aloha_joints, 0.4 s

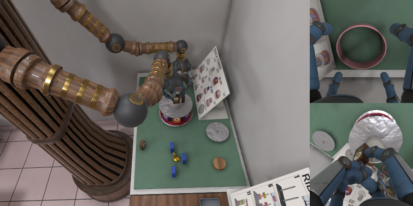R joints 18 64 -109 91 50 -72 -6, 627 56 260, 20 0 -98, -1 100 0, 0, tips 0 19 150, 24 0 181, 0 -23 112, -32 0 180. L joints 5 25 14 53 -6 -77 30, 685 376 72, 0 0 -100, -70 -72 0, 162, tips 0 91 179, 91 0 179, 0 -91 179, -91 0 179. Torso joints 685. Base. Camera 602 -698 1195, -8 60 -79, 100 1 -9
[0.085, 0.431, 0.241, 0.917, -0.104, -1.336, 0.522, 0.83, 0.000, 0.091, 0.179, 0.091, 0.000, 0.179, 0.000, -0.091, 0.179, -0.091, 0.000, 0.179, 0.315, 1.117, -1.897, 1.585, 0.881, -1.258, -0.108, 0.00, 0.000, 0.019, 0.150, 0.024, 0.000, 0.181, 0.000, -0.023, 0.112, -0.032, 0.000, 0.180, 0.685, 0.000, 0.000, 0.000]

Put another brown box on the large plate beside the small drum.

[0.085, 0.431, 0.241, 0.918, -0.103, -1.336, 0.522, 0.83, 0.000, 0.090, 0.179, 0.092, 0.000, 0.179, 0.000, -0.091, 0.179, -0.092, 0.000, 0.179, 0.319, 1.112, -1.900, 1.584, 0.876, -1.253, -0.106, 0.00, 0.000, 0.028, 0.139, 0.010, 0.000, 0.175, 0.000, -0.026, 0.113, -0.017, 0.000, 0.174, 0.685, 0.000, 0.000, 0.000]
